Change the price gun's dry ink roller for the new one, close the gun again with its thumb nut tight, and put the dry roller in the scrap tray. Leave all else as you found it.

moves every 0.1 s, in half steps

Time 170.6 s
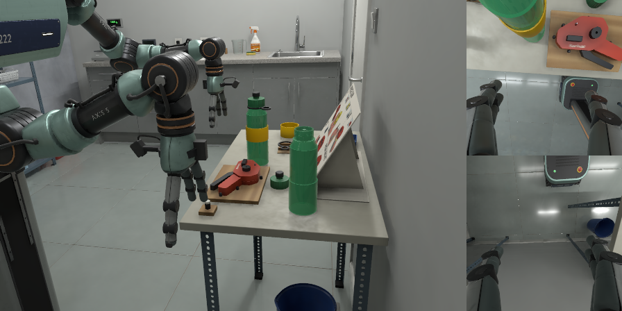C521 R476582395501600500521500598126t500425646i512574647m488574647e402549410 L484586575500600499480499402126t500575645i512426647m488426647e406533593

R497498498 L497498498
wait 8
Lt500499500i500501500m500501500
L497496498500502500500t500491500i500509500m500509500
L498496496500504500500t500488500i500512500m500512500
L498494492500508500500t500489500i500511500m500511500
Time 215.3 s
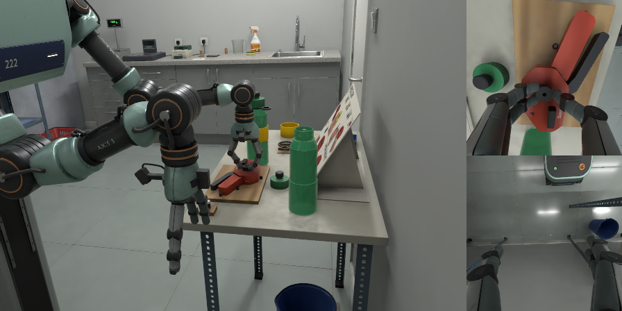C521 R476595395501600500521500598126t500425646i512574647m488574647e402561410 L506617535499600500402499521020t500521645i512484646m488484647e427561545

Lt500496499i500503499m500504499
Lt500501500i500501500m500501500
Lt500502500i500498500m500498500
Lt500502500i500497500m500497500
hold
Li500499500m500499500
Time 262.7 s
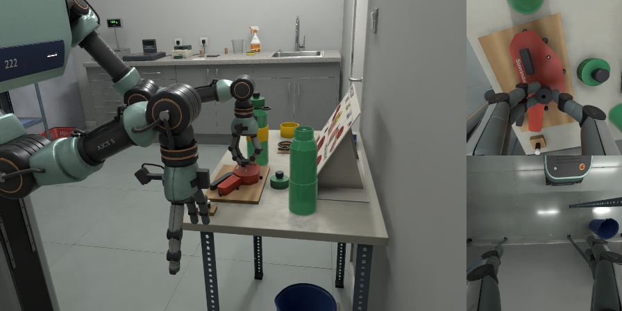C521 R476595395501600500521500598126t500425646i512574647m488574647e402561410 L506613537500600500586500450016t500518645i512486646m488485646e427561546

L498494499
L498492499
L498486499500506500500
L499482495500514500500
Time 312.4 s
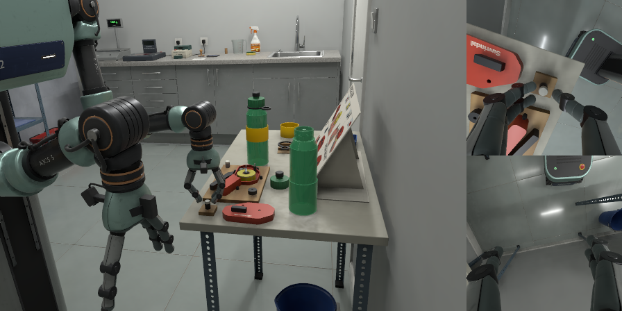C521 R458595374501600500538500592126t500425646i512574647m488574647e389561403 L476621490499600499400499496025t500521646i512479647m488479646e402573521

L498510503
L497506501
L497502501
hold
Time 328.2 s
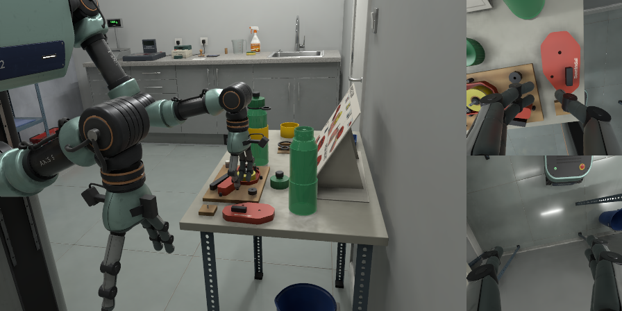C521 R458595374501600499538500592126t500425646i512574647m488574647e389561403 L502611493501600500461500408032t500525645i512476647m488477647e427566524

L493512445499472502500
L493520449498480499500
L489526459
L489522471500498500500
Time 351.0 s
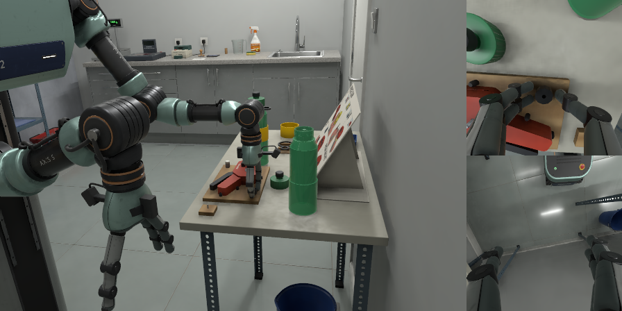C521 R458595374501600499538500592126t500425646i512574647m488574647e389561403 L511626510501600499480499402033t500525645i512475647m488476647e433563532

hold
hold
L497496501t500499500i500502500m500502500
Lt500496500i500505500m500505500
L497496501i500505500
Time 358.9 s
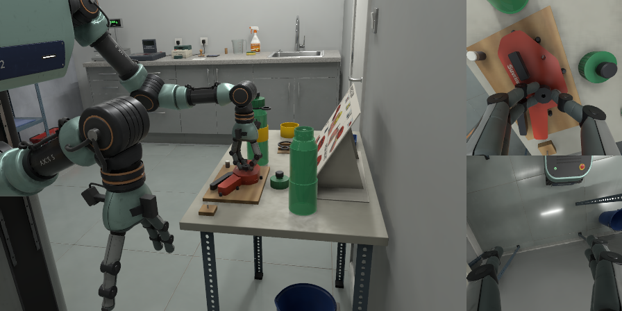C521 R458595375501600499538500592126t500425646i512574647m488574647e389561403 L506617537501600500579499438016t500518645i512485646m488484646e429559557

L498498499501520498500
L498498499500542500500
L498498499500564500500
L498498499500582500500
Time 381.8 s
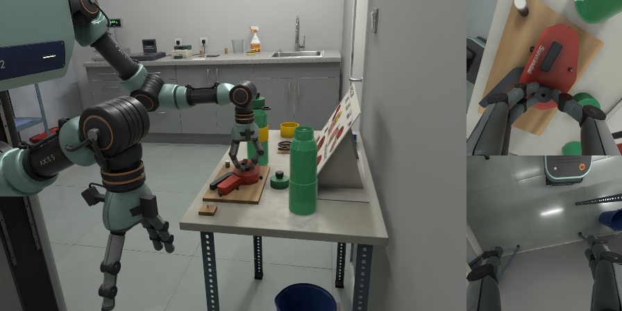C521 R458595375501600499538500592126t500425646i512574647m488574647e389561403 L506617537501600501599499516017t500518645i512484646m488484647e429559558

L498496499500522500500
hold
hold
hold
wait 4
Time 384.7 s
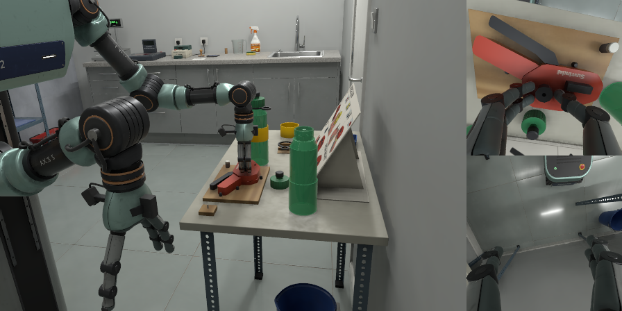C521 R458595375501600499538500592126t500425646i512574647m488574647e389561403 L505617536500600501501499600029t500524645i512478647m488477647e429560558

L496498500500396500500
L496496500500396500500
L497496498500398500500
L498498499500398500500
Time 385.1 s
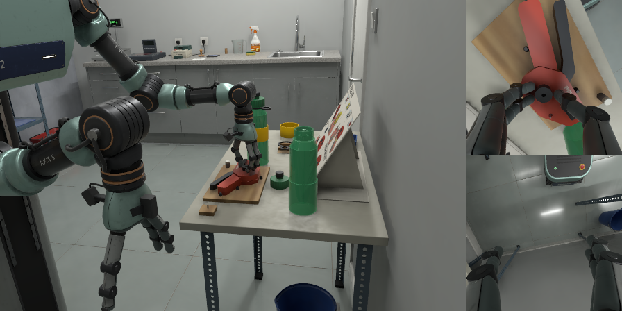C521 R458595375501600499538500592126t500425646i512574647m488574647e389561403 L505617536499600500430499571029t500524645i512478647m488477647e429560558

L498498499498398499500
L497496498499398497500
L496496500500396500500
L497498498500394500500
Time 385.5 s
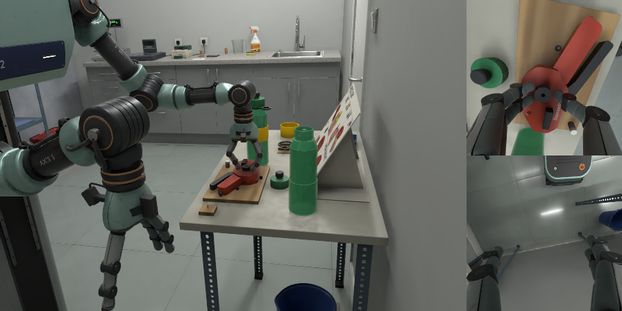C521 R458595375501600499538500592126t500425646i512574647m488574647e389561403 L506617535499600499400499501029t500524645i512478647m488477647e428560558

L498498499500396500500
L498498499500398500500
L498498499500398500500
L498498499500398500500
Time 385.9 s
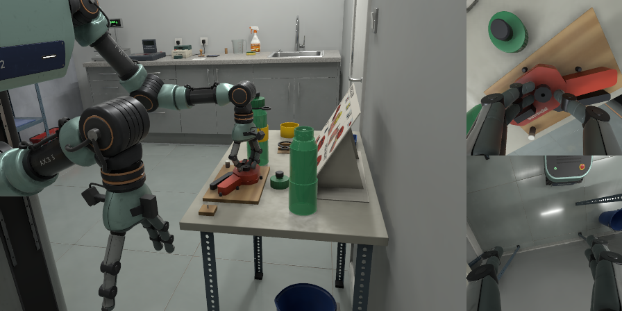C521 R458595374501600499538500592126t500425646i512574647m488574647e389561403 L506617536500600499428499430029t500524645i512478647m488477647e429560558

L500496500500394500500
L500496500500396500500
L500498500501398498500
L498498499501398498500
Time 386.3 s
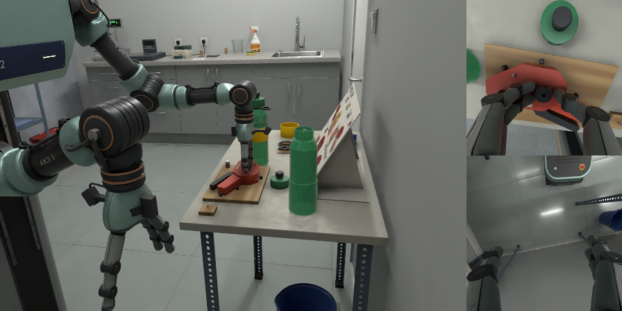C521 R458595374501600499538500592126t500425646i512574647m488574647e389561403 L507617536501600499499499400029t500524645i512478647m488477647e429560557

L498498499500396500500
L498498499500396500500
L498498499500408500500
L497496501500432500500
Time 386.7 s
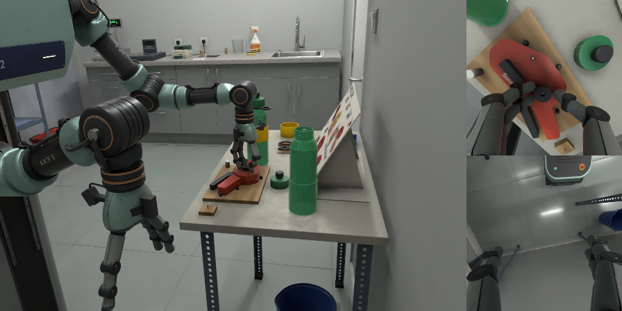C521 R458595374501600499538500592126t500425646i512574647m488574647e389561403 L507617537501600500566499425029t500524645i512478647m488477647e429560557

L497496501500458500500
L498498499500482500500
hold
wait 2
Lt500495500i500505500m500506500
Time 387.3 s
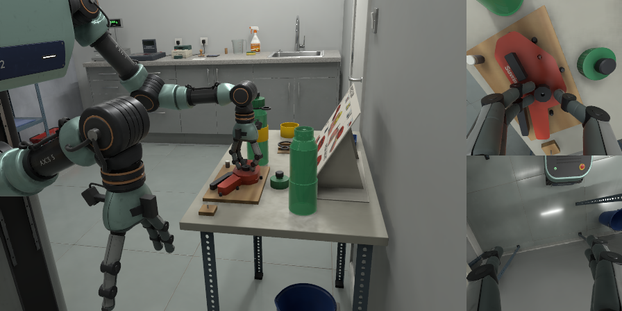C521 R458595374501600499538500592126t500425646i512574647m488574647e389561403 L507617537501600500575499434029t500524645i512478647m488477647e429560557

hold
Lt500495500i500505500m500506500
Lt500495500i500505500m500506499
Lt500499500i500501500m500502499
Lt500494498i500505498m500506498
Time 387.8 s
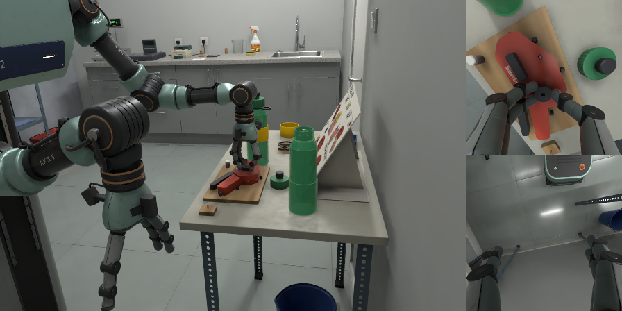C521 R458595375501600499538500592126t500425646i512574647m488574647e389561403 L507617537501600500575499434018t500518645i512483647m488483647e429560557

Lt500489495i500509496m500510496
Lt500485493i500512495m500513495
Lt500486494i500511496
Li500511496
L497496501501508498500
L497496501501524498500
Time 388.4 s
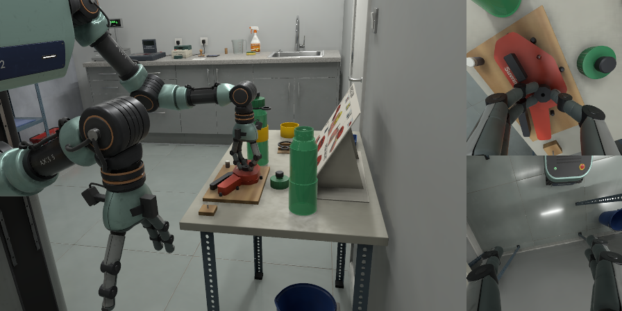C521 R458595374501600499538500592126t500425646i512574647m488574647e389561403 L507617537501600500572499430017t500517645i512483646m488483646e429560557

L497496501500542500500
L497496501500560500500
L497496501500572500500
L498496499500576500500
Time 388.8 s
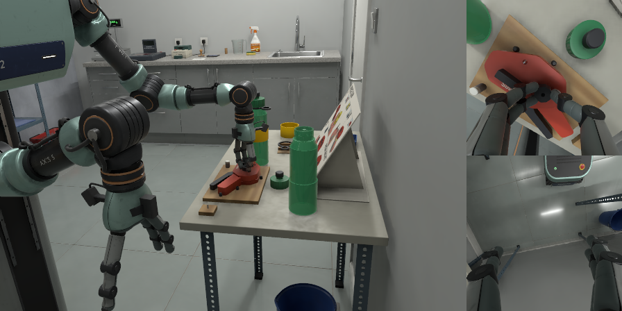C521 R458595374501600499538500592126t500425646i512574647m488574647e389561403 L507617537501600500531499405017t500517645i512483646m488483646e429560557

L497496501500578500500
L497496501500574500500
L497496501500576500500
L497496501500576500500
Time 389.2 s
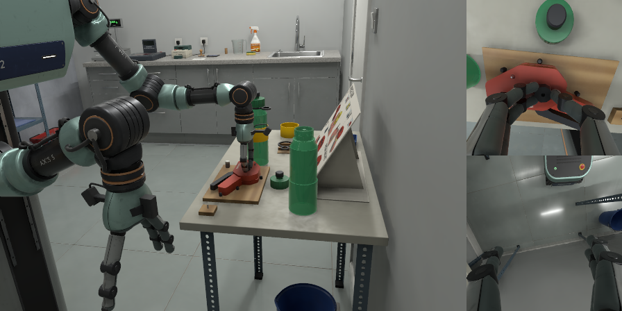C521 R458595374501600499538500592126t500425646i512574647m488574647e389561403 L507617536500600499475499403017t500517645i512483646m488484646e429560557

L497496501500578500500
L497496501500576500500
L497496501498574499500
L497498501498576499500
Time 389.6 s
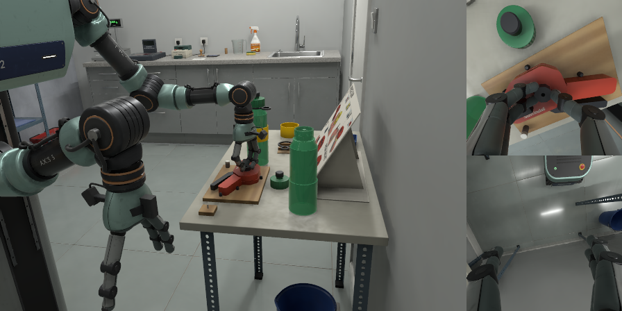C521 R458595374501600499538500592126t500425646i512574647m488574647e389561403 L507617536500600499426499433017t500517645i512483646m488484646e429560558

L497498501500578500500
L497496501500576500500
L497496501500576500500
L497496501500576500500
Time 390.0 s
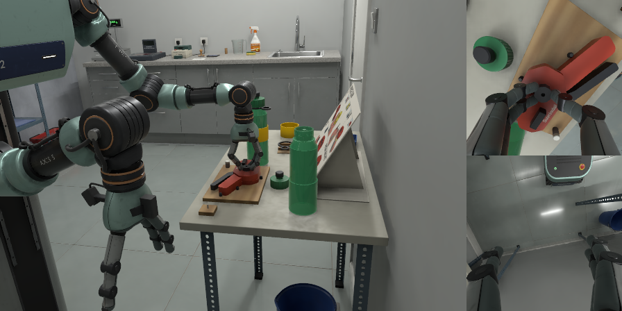C521 R458595375501600499538500592126t500425646i512574647m488574647e389561403 L506617536499600499401499484017t500517645i512483646m488484646e429560558

L497496501500576500500
L497496501500576500500
L498496499500576500500
L498496499500576500500
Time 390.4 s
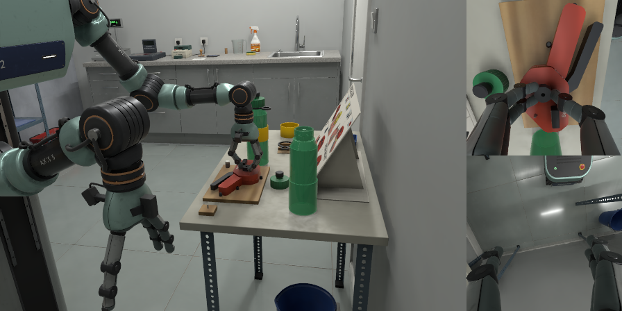C521 R458595375501600499538500592126t500425646i512574647m488574647e389561403 L506617536499600500409499541017t500517645i512483646m488484646e429560558

L498496499500576500500
L498496499500576500500
L498496499500574500500
L498496499500576500500
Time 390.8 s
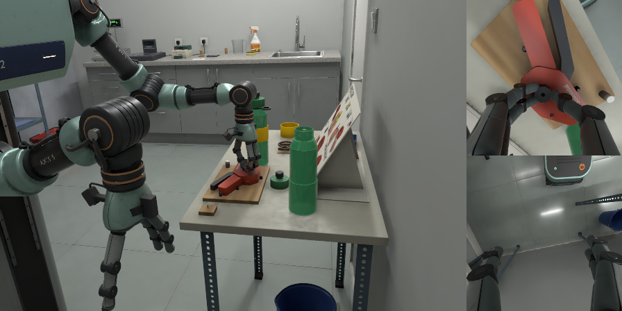C521 R458595375501600499538500592126t500425646i512574647m488574647e389561403 L505617536499600500446499584017t500517645i512483646m488484646e429559558

L498496499501576498500
L498496499501578498500
L497496498500576500500
L497496498500574500500
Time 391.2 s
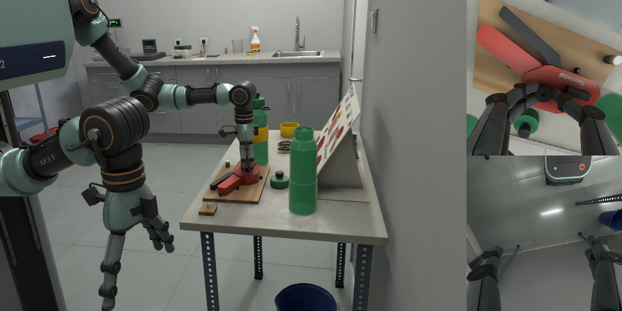C521 R458595375501600499538500592126t500425646i512574647m488574647e389561403 L505617536499600501501499600017t500517645i512483646m488484646e429560558

L497496501500576500500
L498498499500576500500
L498498499500578500500
L498496499500576500500
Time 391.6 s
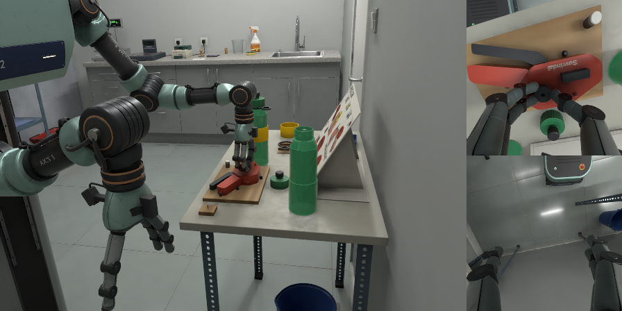C521 R458595375501600499538500592126t500425646i512574647m488574647e389561403 L505617537500600501555499583017t500517645i512483646m488484646e429560558

L497496501500576500500
L498496499500576500500
L498496499501574498500
L498496499501576498500
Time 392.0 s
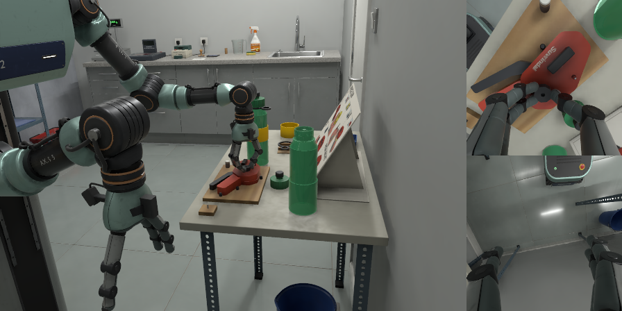C521 R458595375501600499538500592126t500425646i512574647m488574647e389561403 L505617537501600501592499539017t500517645i512483646m488484646e429560558

L497496501500566500500
L497496501500552500500
L498496499500534500500
hold
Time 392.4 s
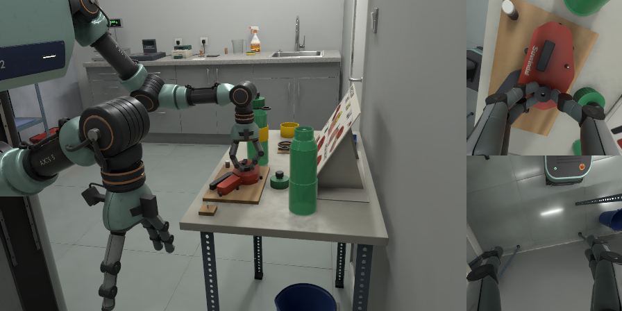C521 R458595375501600499538500592126t500425646i512574647m488574647e389561403 L506617537501600501600499506017t500517645i512483646m488484646e429560557

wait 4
Lt500493497i500506498m500506498
Lt500499500i500501500m500501500
Lt500501500i500498500m500498500
Lt500503500i500497500m500497500
Lt500504500i500496500m500496500
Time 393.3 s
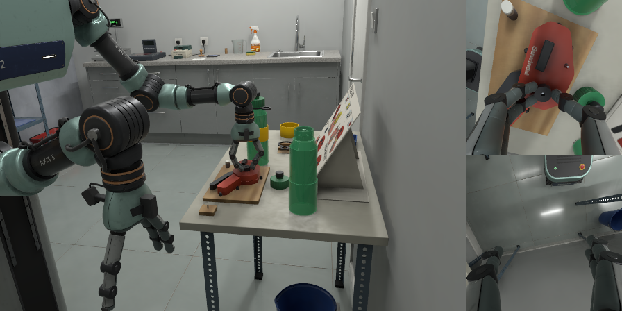C521 R458595375501600499538500592126t500425646i512574647m488574647e389561403 L506617537501600501600499507021t500520645i512481646m488481647e429559557

hold
Lt500501500
Lt500501500m500498500
L497498501500488500500t500501500i500499500
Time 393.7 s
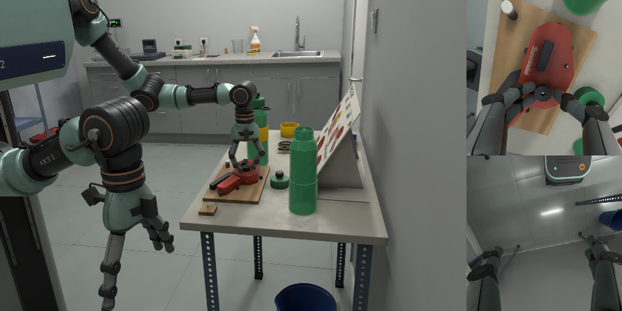C521 R458595375501600499538500592126t500425646i512574647m488574647e389561403 L506617537501600501600499508027t500522645i512478647m488478647e429559557

L497498501500468500500
L497498501500442500500t500501500
L496498500500418500500
L496498500500402500500
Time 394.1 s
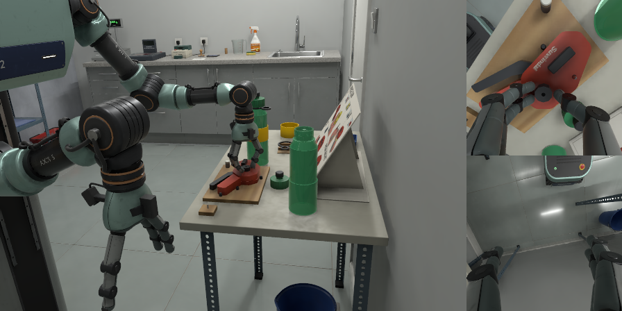C521 R458595375501600499538500592126t500425646i512574647m488574647e389561403 L505617537500600501584500555029t500524645i512478647m488477647e429559558

L497496501500396500500
L497496501500396500500
L497498501500396500500
L496498500500398500500
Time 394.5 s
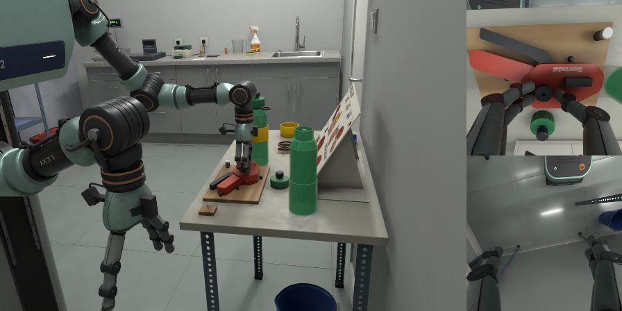C521 R458595375501600499538500592126t500425646i512574647m488574647e389561403 L505617537499600501520500598029t500524645i512478647m488477647e429559558

L496498500500396500500
L498498499500398500500
L498498499500398500500
L497498498500396500500
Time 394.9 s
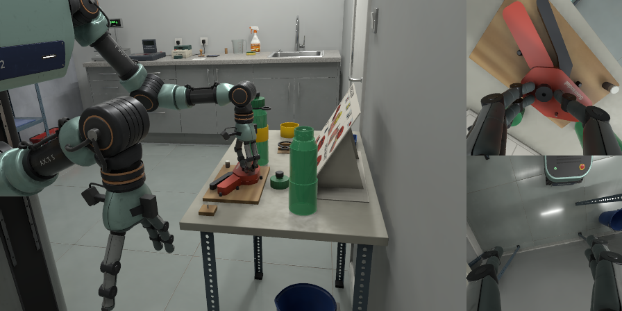C521 R458595375501600499538500592126t500425646i512574647m488574647e389561403 L505617536499600500445499583029t500524645i512478647m488477647e429559558

L496496500500396500500
L497496498500398500500
L498498499500398500500
L498498499500396500500
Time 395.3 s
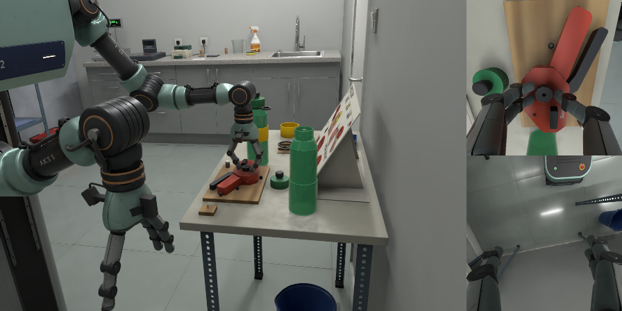C521 R458595375501600499538500592126t500425646i512574647m488574647e389561403 L506617535499600499402499520029t500524645i512478647m488477647e429560558

L498498499500396500500
L498498499500396500500
L498496499500398500500
L498496499500396500500
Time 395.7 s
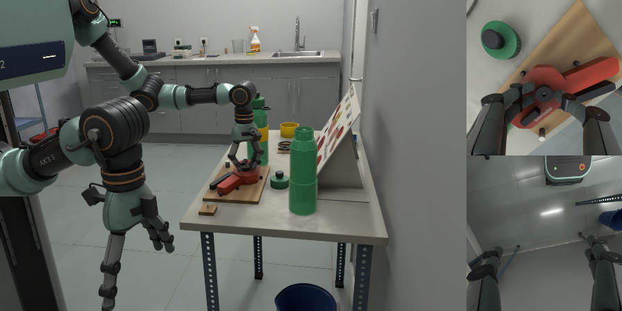C521 R458595375501600499538500592126t500425646i512574647m488574647e389561403 L507617536499600499417499444029t500524645i512478647m488477647e429560558

L498498499501398498500
L498498499501398498500
L498498499500398500500
L498498499500396500500
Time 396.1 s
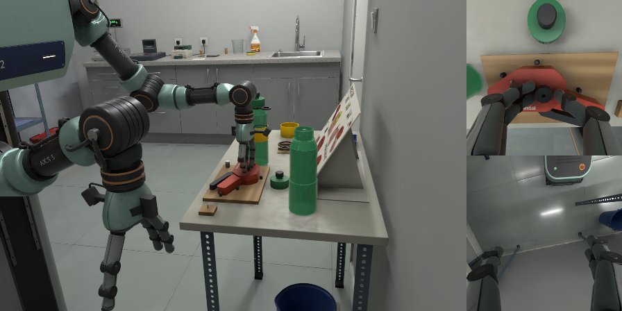C521 R458595374501600499538500592126t500425646i512574647m488574647e389561403 L507617536500600499480499402029t500524645i512478647m488477647e429560557

L498498499500398500500
L497496501500396500500
L497496501500396500500
L498498499501408498500
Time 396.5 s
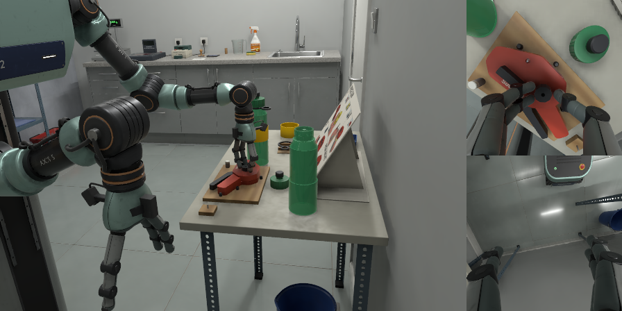C521 R458595375501600499538500592126t500425646i512574647m488574647e389561403 L507617537501600500554499416029t500524645i512478646m488477647e429560557

L498498499501432498500i500499500
L497498501500456500500
L497498501500480500500
hold
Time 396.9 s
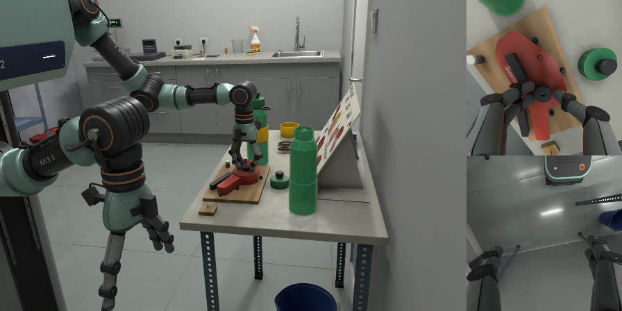C521 R458595375501600499538500592126t500425646i512574647m488574647e389561403 L506617537501600500576499435029t500524645i512477647m488477647e429560557

hold
Lt500496500i500504500m500505500
Li500505500
Lt500496500i500505500m500505500
Lt500496500i500505500m500506500
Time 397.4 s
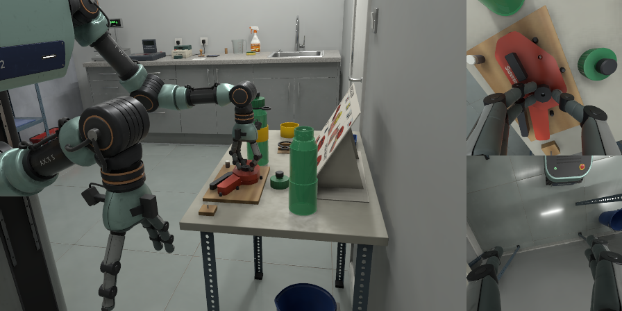C521 R458595375501600499538500592126t500425646i512574647m488574647e389561403 L506617537501600500575499434021t500520645i512481647m488481647e429560557

Lt500496500i500505500m500501500
Lt500497499i500502499m500503499
Lt500489496i500508497m500509496
Lt500485494i500511496m500513495
Lt500486494i500511496
Lt500486494i500512496m500513496
L497496501500502500500
L498496499500512500500
